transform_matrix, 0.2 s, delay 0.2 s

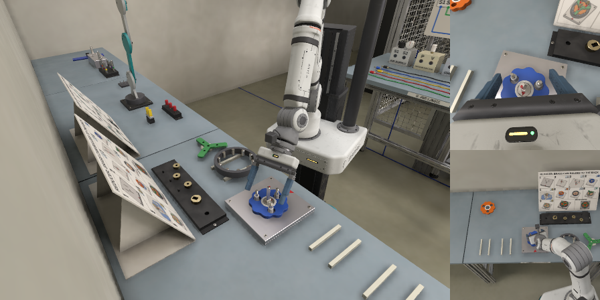R 540 133 76, 68 6 -73, 9 -100 0, 95. Camera 1033 437 619, -61 -55 -56, -65 76 -4
matrix: 0.727 0.087 0.681 0.540 0.060 -0.996 0.063 0.133 0.683 -0.005 -0.730 0.076; gripper: 0.095

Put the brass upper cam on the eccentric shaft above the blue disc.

matrix: 0.793 0.038 0.608 0.547 0.025 -0.999 0.030 0.121 0.609 -0.008 -0.793 0.096; gripper: 0.041
